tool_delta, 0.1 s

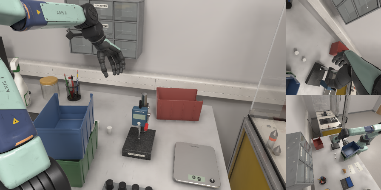R -116 316 798, 24 92 -32, 39 21 90, 56, tips 15 11 124, 21 83 125, 4 82 125, -12 83 122, -28 84 109. Camera 632, 2 46 89, 100 -4 0

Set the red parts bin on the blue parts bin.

R469556519493503487499t500500500i500500500m500500500r500500500l500500500
